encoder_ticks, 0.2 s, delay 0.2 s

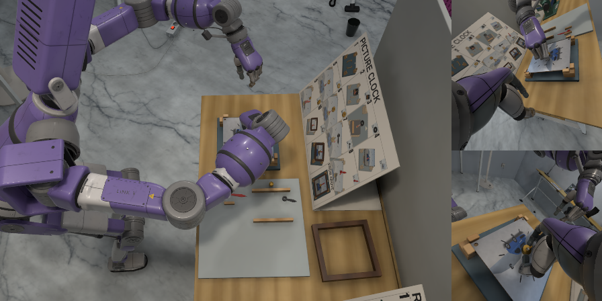R joints 119 26 -84 66 117 -74 -65, 585 -38 36, 0 0 -100, -18 98 0, 13, tips 17 27 107, 17 66 108, 7 43 74, -10 40 66. L joints 113 44 -68 81 96 -69 -27, 616 151 77, 0 0 -100, -49 87 0, 16, tips 15 -25 125, 15 -68 125, 6 -43 74, -10 -41 66. Torso joints 304. Base. Camera 441 -651 1043, 6 50 -86, 98 -18 -4
3401,2338,1097,2797,3377,1204,1311,13,17,27,107,17,66,108,7,43,74,-10,40,66,3338,2543,1271,2970,3141,1263,1742,16,15,-25,125,15,-68,125,6,-43,74,-10,-41,66,304,0,0,2048

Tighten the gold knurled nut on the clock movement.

3400,2246,1121,2636,3399,1042,1084,13,17,27,107,17,66,108,7,43,73,-10,40,66,3338,2543,1272,2969,3142,1263,1741,15,15,-26,125,14,-68,125,6,-44,75,-10,-41,66,304,0,0,2048
